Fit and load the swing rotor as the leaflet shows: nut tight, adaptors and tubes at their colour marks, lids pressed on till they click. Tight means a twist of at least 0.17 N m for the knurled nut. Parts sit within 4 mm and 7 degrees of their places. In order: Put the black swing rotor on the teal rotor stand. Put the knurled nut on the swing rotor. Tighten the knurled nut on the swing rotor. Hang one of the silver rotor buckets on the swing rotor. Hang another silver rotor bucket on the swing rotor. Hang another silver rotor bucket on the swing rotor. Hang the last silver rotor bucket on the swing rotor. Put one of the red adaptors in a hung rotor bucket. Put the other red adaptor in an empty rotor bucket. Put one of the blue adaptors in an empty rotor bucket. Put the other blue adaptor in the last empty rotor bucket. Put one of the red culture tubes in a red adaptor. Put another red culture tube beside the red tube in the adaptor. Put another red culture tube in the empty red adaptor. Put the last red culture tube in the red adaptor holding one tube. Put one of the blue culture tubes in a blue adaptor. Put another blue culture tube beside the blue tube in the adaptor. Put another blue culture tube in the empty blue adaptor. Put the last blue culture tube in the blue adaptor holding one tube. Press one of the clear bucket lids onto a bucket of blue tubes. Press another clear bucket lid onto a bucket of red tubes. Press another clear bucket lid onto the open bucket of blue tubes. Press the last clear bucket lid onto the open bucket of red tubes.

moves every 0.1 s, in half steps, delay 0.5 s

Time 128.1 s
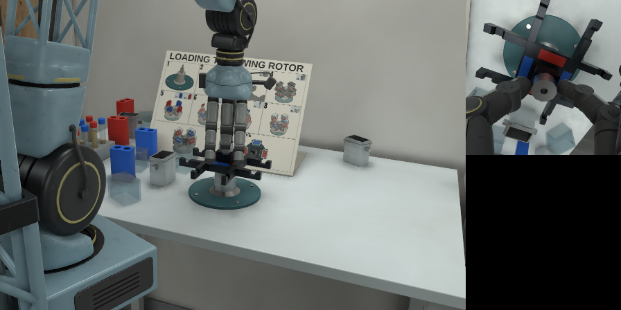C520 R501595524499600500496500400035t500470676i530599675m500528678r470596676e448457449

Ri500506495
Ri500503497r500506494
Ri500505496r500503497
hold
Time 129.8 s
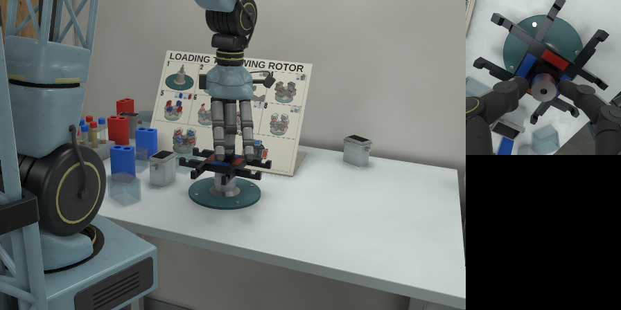C520 R501595524499600500525500403037t500469676i530625657m500529678r470625657e448457448

R500500500499440501500
R500500500499440501500
R501500499501440501500
R500500500501438501500
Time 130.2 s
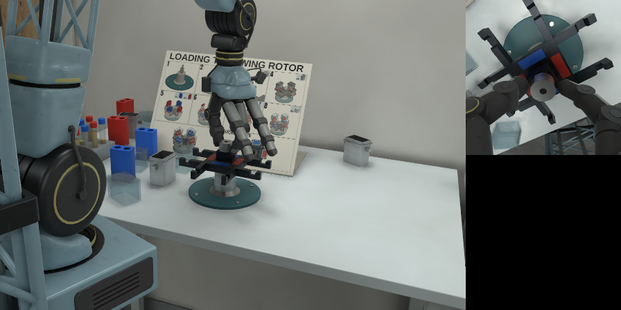C520 R501595524500600499566500425037t500469676i530625657m500529678r470625657e449457448

R500500500500438500500
R500500500500440500500
R499498499500440500500
R500500500500440500500
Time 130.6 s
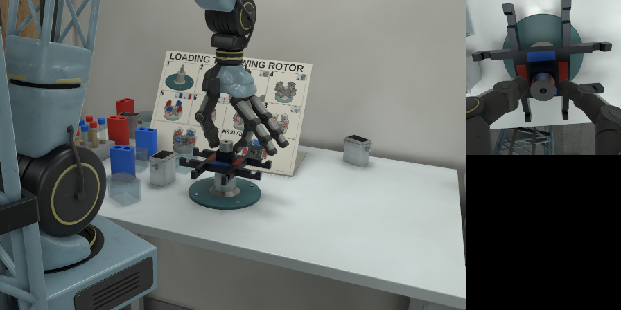C520 R501595524500600498593500463037t500469676i530625657m500529678r470625657e450457448

R501500501500440500500
R500500500500438500500
R499500499500438500500
R499500499500440500500
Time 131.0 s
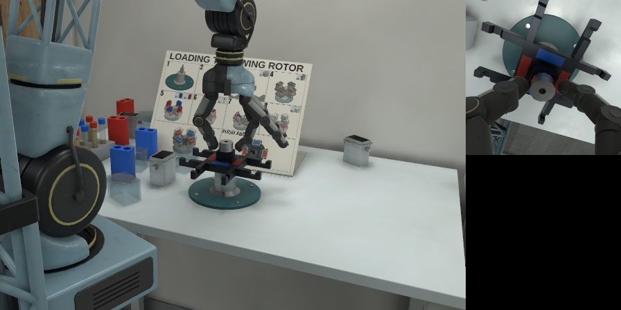C520 R501595524500600499600500508037t500469676i530625657m500529678r470625657e450457448

R500500500500440500500
R500500500499440501500
R500500500499438501500
R501500499500438500500
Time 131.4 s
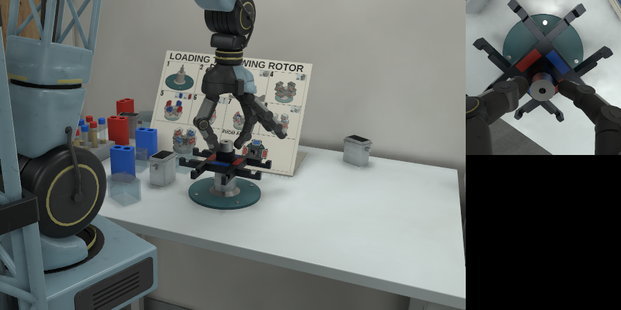C520 R501595524501600499585500552037t500469676i530625657m500529678r470625657e450457447

R500500497500440500500
R499500499500440500500
R500500500500450500500
hold
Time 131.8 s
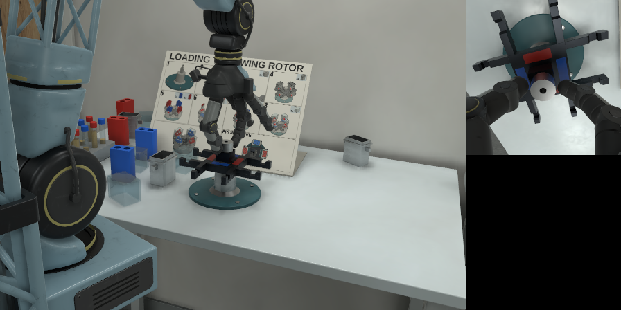C520 R501595524501600499553501585037t500469676i530625657m500529678r470625657e451457447

R501500501500494500500
hold
hold
hold
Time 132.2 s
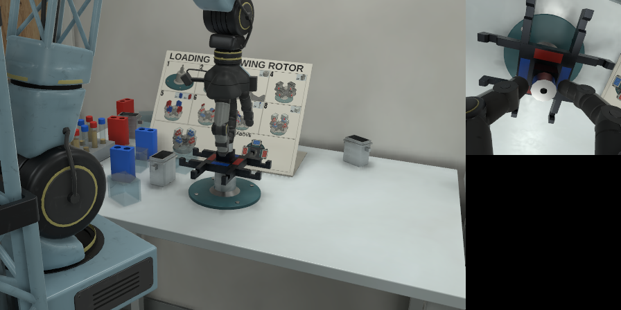C520 R501595524501600499510501599037t500469676i530625657m500529678r470625657e451457446

hold
hold
Rt500504500m500497500
Rt500506500m500495500
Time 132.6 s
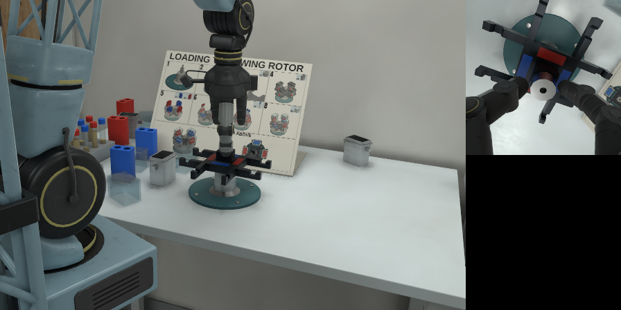C520 R501595524501600499504501600037t500469676i530625657m500529678r470625657e451457446

Rm500495500
Rt500506500m500495500
Rt500501500m500499500
Rt500505498i500498502m500494498r500498502
Rt500508497i500494505m500488496r500494505
Rt500512496i500493506m500483494r500493506
Rt500511496i500492506r500492506
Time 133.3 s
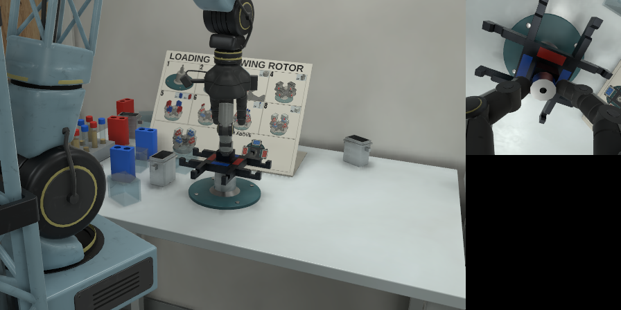C520 R501595524501600499504501600028t500473677i530625657m500525678r470625657e451457446

Rt500511496i500492506r500492506
Ri500492506r500492506
Ri500492505r500492505
Ri500492505r500492505
Ri500492505r500492505
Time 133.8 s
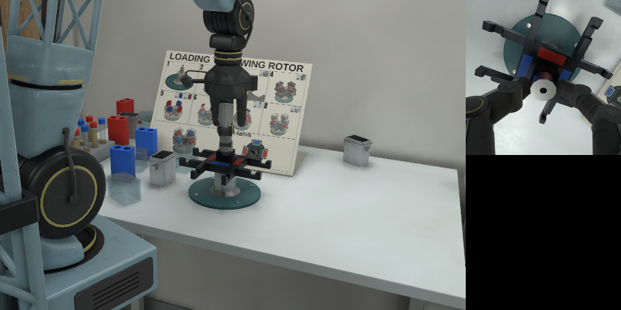C520 R501595524501600499504501600026t500474676i530619662m500524678r470619661e451457446

Ri500492505r500492505
Ri500492505r500492505
Rr500491504
hold
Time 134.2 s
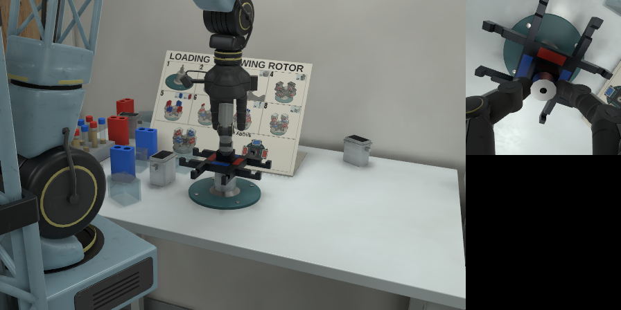C520 R501595524501600499504501600026t500475676i530610669m500524678r470610668e451457446

hold
hold
hold
hold
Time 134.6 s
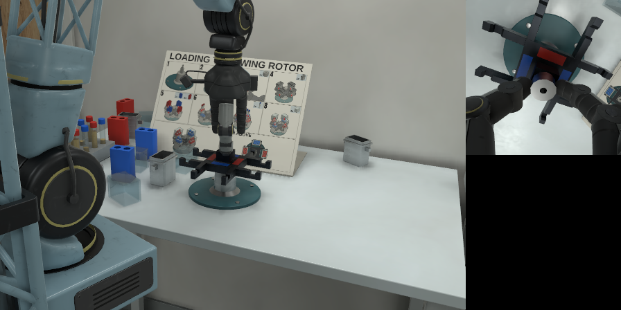C520 R501595524501600499504501600026t500475676i530600674m500524678r470601674e451457446

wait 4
R499498499500514500500
R499498499500542500500
R500498500500564500500
R500498500500572500500
R500498500500574500500
R500498500500572500500
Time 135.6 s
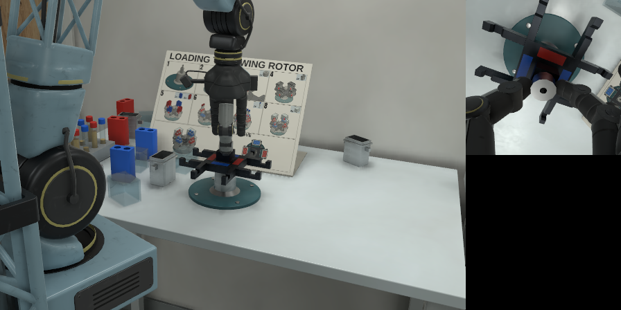C520 R501595524501600499505501600026t500475676i530598675m500524678r470595676e451457446

R499498501500572500500
R497498500500572500500
R499498499500572500500
R502500496500572500500t500510497m500484495r500499501
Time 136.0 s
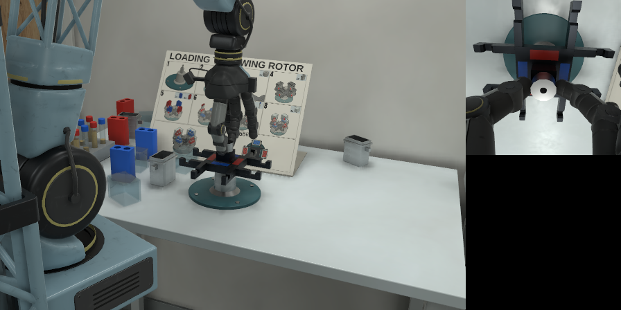C520 R501595524501600499549501587026t500475676i530598675m500524678r470595676e451457447

R500500494499574501500t500511497m500482494
R497498500499572501500
R499500501500572500500
R499498501500572500500
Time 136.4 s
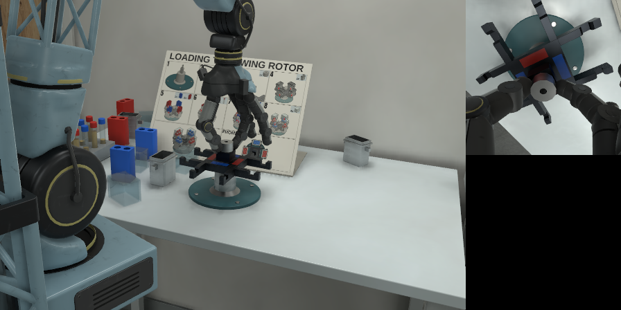C520 R500595525500600499587500549027t500475676i530598675m500525678r470595676e450457447

R499498501500572500500
R501500501500572500500
R500498500500572500500
R499500501500572500500
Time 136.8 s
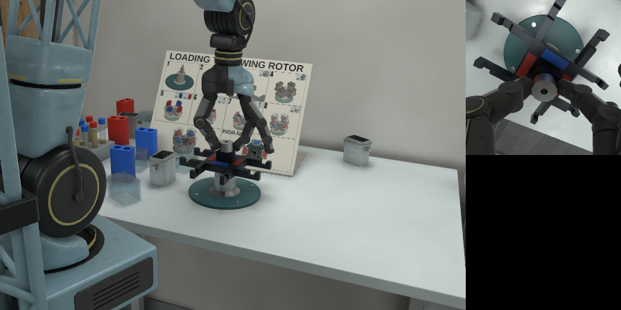C520 R501595525500600499600500497026t500476676i530598675m500525678r470594676e450457448

R501500501500572500500
R501498501500572500500
R500500500500572500500
R497500500500572500500
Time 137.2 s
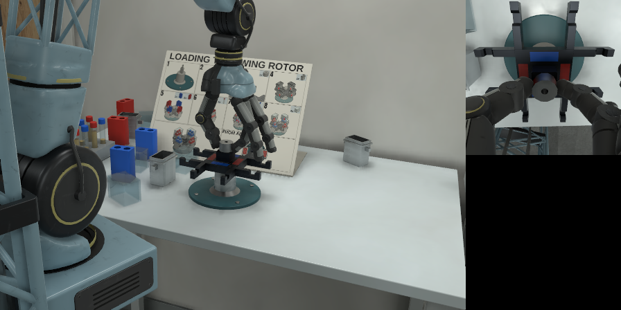C520 R501595525500600499584500445026t500476676i530598675m500525678r470594677e449457448

R496500498499572501500
R494500500500480500500
hold
Rt500509497m500482494
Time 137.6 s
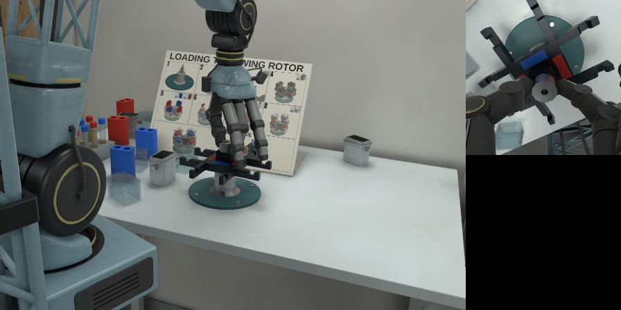C520 R502595525500600500543500410027t500476676i530598675m500526679r470594677e449457449

hold
hold
R499500499500500500500t500506498m500489496
Rt500501500m500498500
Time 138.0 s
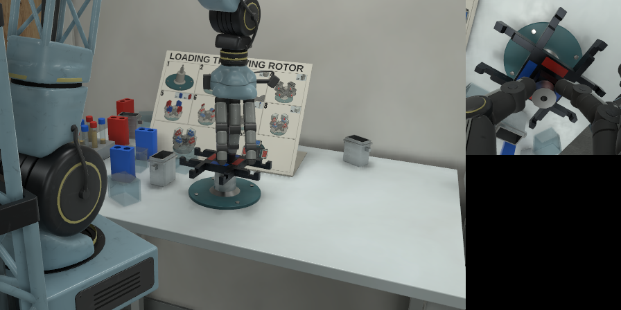C520 R503595525501600500527499404023t500478675i530598675m500524679r470594677e449457449

Rt500499500m500501500
Rm500501500
R497500500t500499500m500501500
Rt500499500m500501500
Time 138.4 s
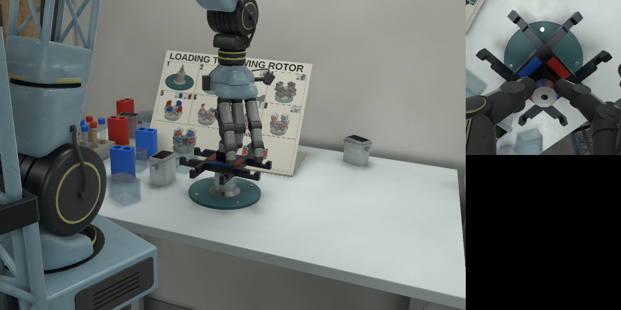C520 R503595526501600500533499406022t500478675i530598675m500523678r470594677e449457449

Rt500496500m500504500
Rt500492500i500512493m500506499r500514493
Rt500492500i500515491r500520489
Rt500495500i500515491m500501499r500520488
Ri500512491r500516489
Ri500509493m500498500r500512490
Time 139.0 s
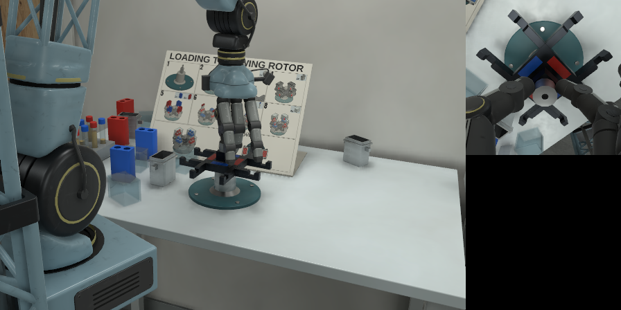C520 R503595526501600500533499406028t500476676i530598675m500527679r470594677e449457449

Rr500509493
Ri500506495
Ri500505496r500503498
Ri500505496
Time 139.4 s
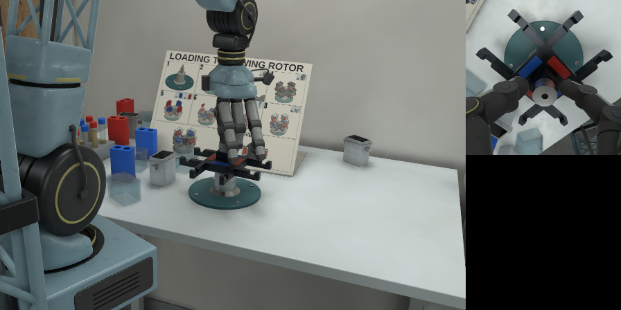C520 R503595526501600500533499406038t500469676i530615665m500531678r470615665e449457449

hold
Ri500503497
hold
Ri500503497
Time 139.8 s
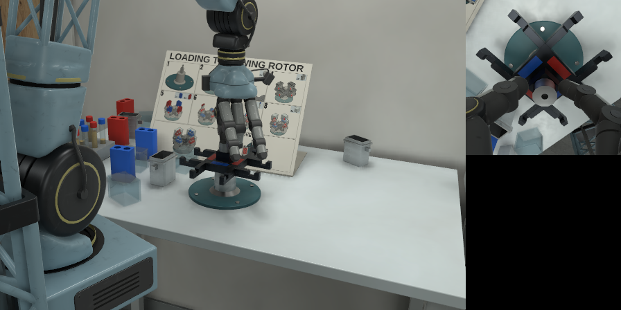C520 R503595526501600500533499406037t500469676i530620661m500529678r470624657e449457449

hold
Ri500504496
hold
R499500499500490500500
R497500497500466500500i500504496
R497500497500446500500i500503497
R494500497500440500500
R494500497500438500500
R496498496500438500500
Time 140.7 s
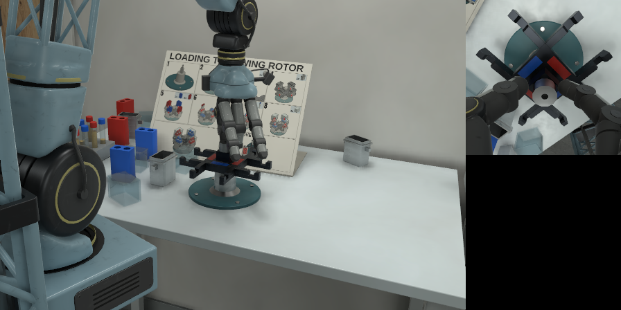C520 R503595526501600500534499406037t500469676i530622659m500529678r470624657e449457449

R497500497500440500500
R499500499500440500500
R499500499499440501500i500503497
R499498499499448501500
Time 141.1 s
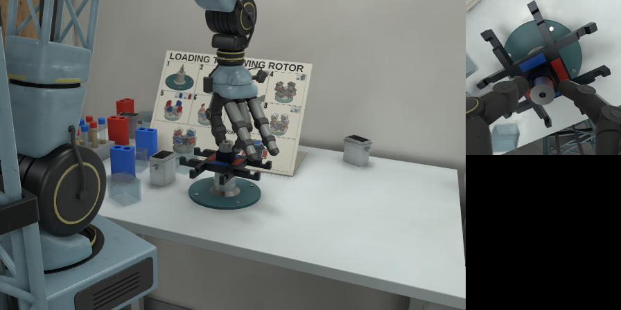C520 R502595525501600500567499426037t500469676i530621660m500529678r470624657e449457448

R500500500501472501500
R500500500i500503497
R500500500500500500500
hold
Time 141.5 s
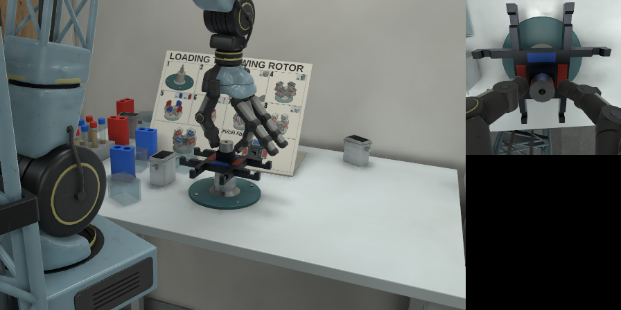C520 R502595524501600501593499464037t500469676i530621660m500529678r470624657e449457447

Ri500503497
hold
Ri500503497
Ri500503497
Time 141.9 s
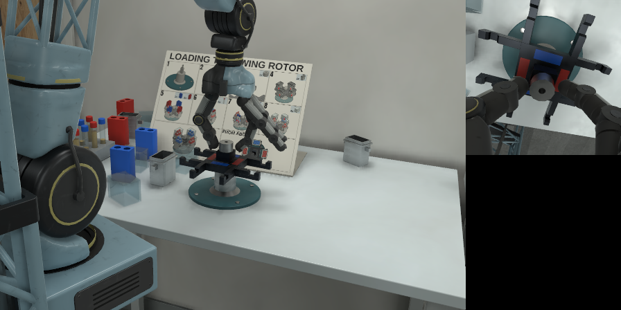C520 R501595524500600501598500482037t500469676i530620661m500529678r470624657e449457447

Ri500503497
hold
Rt500503500i500508493m500498500
Rt500505500i500509492m500495500
hold
Rt500505500m500495500
Rt500499500m500495500
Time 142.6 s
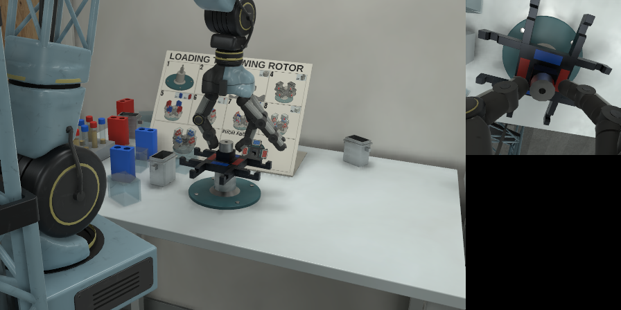C520 R501595524500600501598500482037t500469676i530616665m500529678r470624657e449457447

R500500500
Rt500503499i500504496m500496499
Rt500508498i500501499m500491497r500496503
Rt500512496i500497502m500485494r500493506
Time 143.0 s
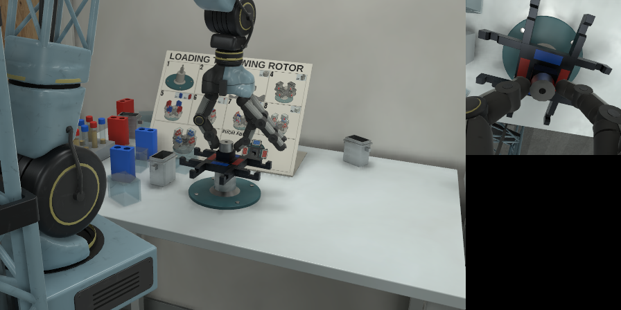C520 R501595524500600501598500482029t500472676i530620661m500525678r470624657e449457447

Rt500512496i500494505m500485494r500493506
Ri500494505m500484495r500492506
Rt500511497i500496503m500485495r500492506
Ri500497502r500492506
Ri500497502r500492505
Rr500492505
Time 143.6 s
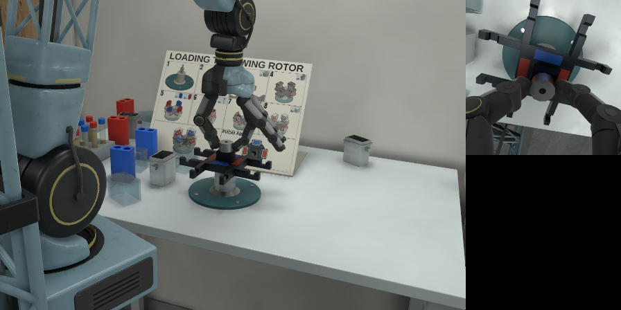C520 R501595524500600501598500482026t500473675i530616665m500523678r470620661e449457447

Ri500498501r500493504
Ri500498501r500493504
Ri500497502r500494503
Ri500496502r500495503
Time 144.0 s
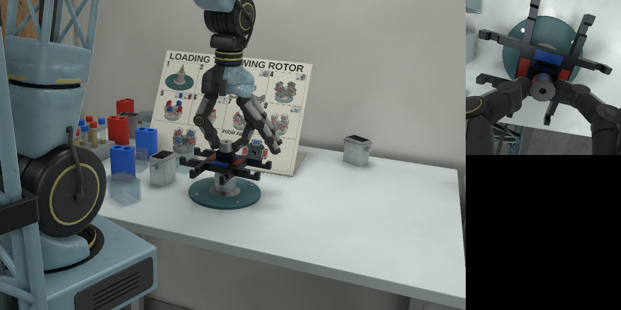C520 R501595524500600501598500482026t500474675i530610669m500523678r470611668e449457447

hold
Ri500498501r500496501
Ri500497502r500499500
Ri500496502r500499500
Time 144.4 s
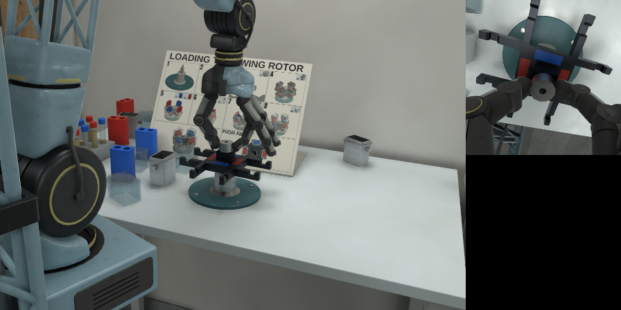C520 R501595524500600501598500482026t500474676i530607671m500523678r470602673e449457447

Ri500497501r500498501
hold
Ri500498501
R500500500500504500500i500496502
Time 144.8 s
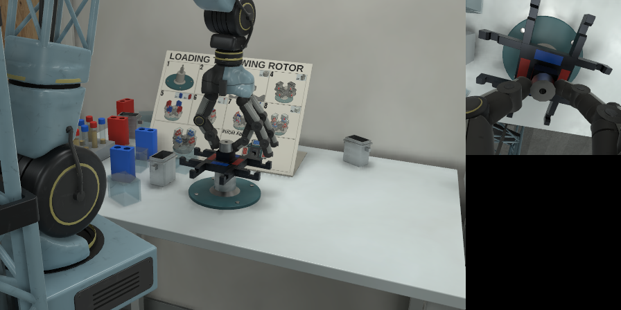C520 R501595524500600501598500482026t500474676i530603673m500523678r470597676e449457447

R500500500500512500500
R500500500500518500500
R500500500500522500500
R500498500500522500500
R500498500500522500500
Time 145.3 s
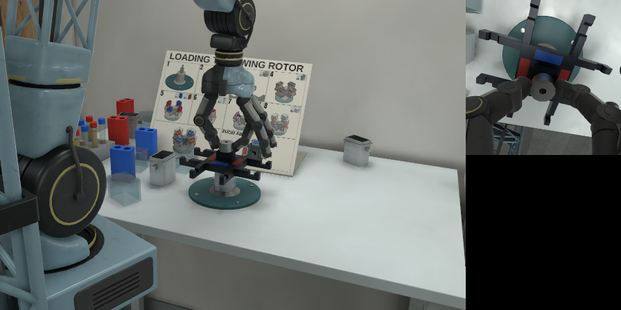C520 R501595524500600501598500481026t500474676i530599674m500523678r470595676e449457447

R500500500500522500500
R499500499500522500500
R499500499500522500500
R500500500500520500500
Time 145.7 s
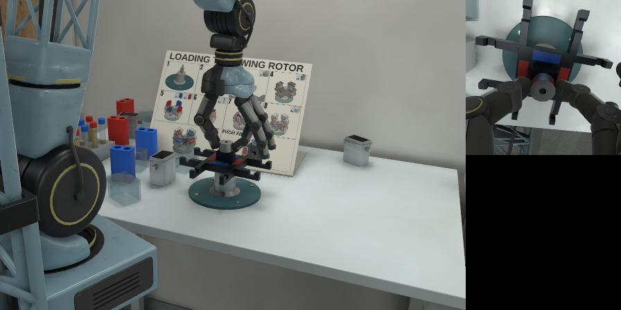C520 R501595524501600501595500468026t500474676i530596676m500523678r470595676e449457447

R500500500500520500500
R500500500500522500500
R500500500500522500500
R500500500500522500500
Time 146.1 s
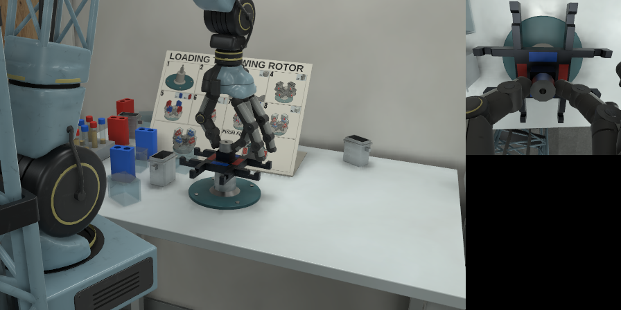C520 R501595524501600500588500453026t500474676i530596676m500523678r470595676e449457447

R499500499500522500500
R500500500500520500500
R500500500500514500500
R500500500500510500500
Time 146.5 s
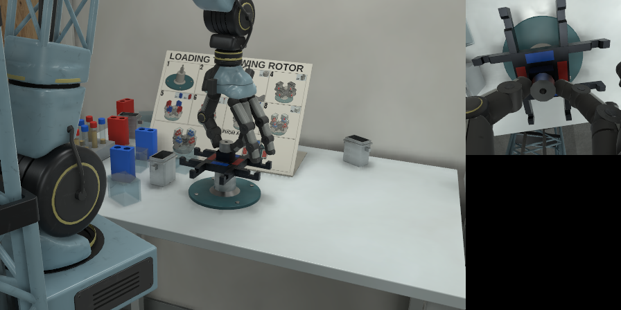C520 R501595524501600500580499440026t500474676i530596676m500523678r470595676e449457447

R500500500500510500500
R500500500500508500500
R500500500500508500500
R500500500500508500500
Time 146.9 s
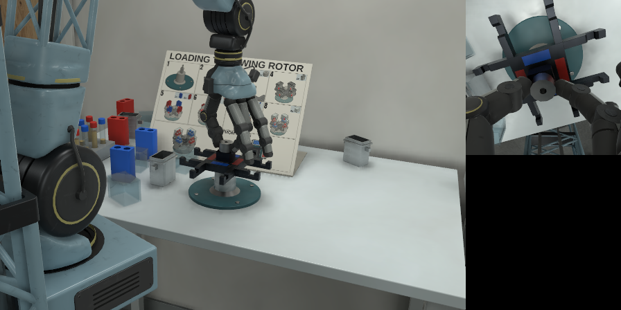C520 R501595524501600500570499429026t500474676i530596676m500523678r470595676e448457448

R500500500500498500500
hold
hold
hold
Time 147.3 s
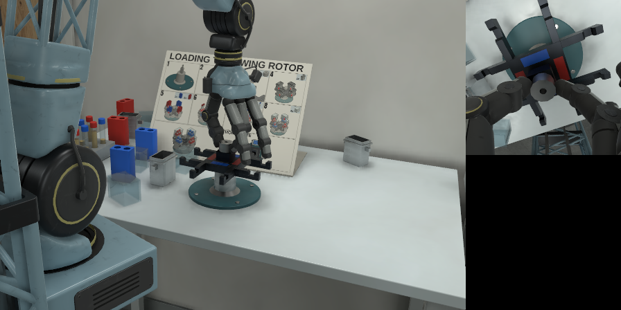C520 R501595524501600500566499425026t500474676i530596676m500523678r470595676e448457448

hold
Rt500507498i500499500m500489497
Rt500502499i500499500m500497499
Rt500499500i500501500m500501500
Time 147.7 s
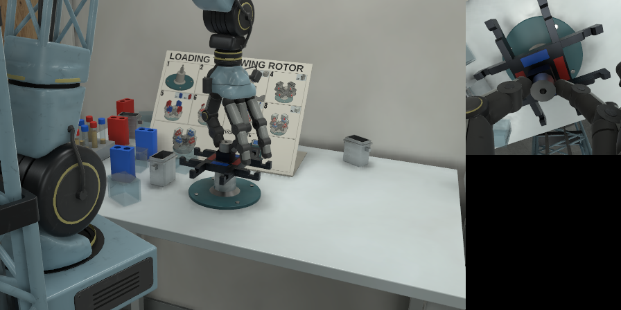C520 R501595524501600500567499426027t500473676i530595676m500524678r470595676e448457448

Ri500501500
Rt500499500
Rt500499500m500501500
Rt500496500m500503500
Rt500496500m500504500
Ri500502499r500502499
Rt500499500i500514492r500515492
Ri500517490r500519489
Ri500516490r500519488
Ri500514490r500516489
Ri500512490r500512491
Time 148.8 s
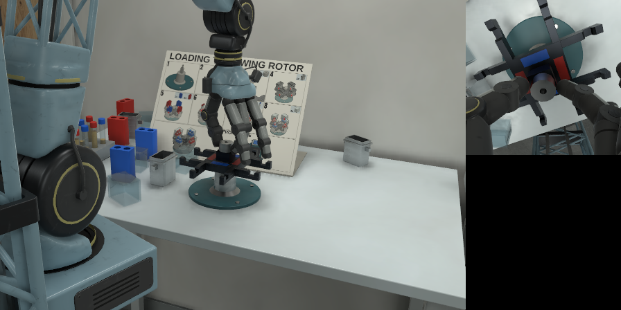C520 R501595524501600500566499425036t500469676i530597676m500528678r470595676e448457448

Ri500509492r500508494
Ri500506495r500503497
hold
hold
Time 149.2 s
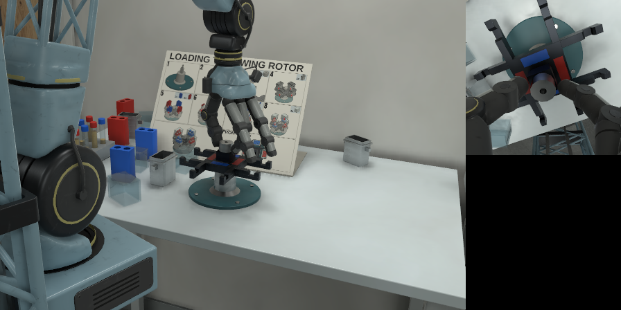C520 R501595524501600500566499425037t500469676i530615665m500529678r470616664e448457448

Rr500501499
hold
hold
Rt500502500m500497500
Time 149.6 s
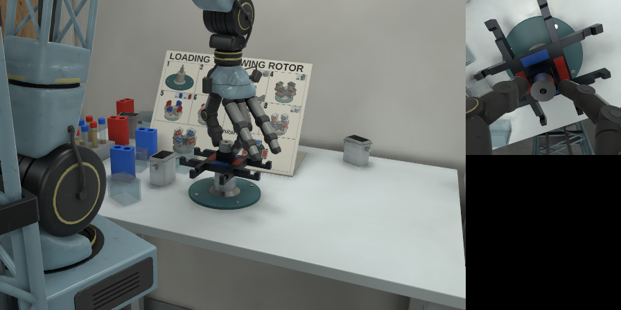C520 R501595524501600500566499425037t500469676i530625657m500529678r470623658e448457448

Rt500505500m500494500
hold
Rt500505500m500494500
Rt500505500m500499500
Rt500503499i500499501m500493498r500499501
Rt500508497i500496504m500485495r500494505
Rt500512495i500492507m500478491r500493506
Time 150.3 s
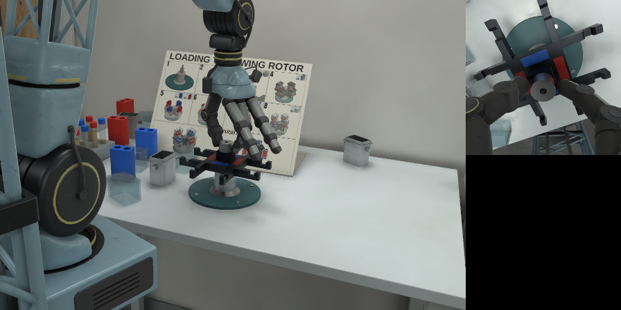C520 R501595524501600500566499425031t500471676i530625657m500526678r470624657e448457448

Ri500491507r500492506
Rt500513496i500492507m500478492r500492506
Ri500492506m500479492r500492506
Ri500492505r500492505
Ri500492505r500492505
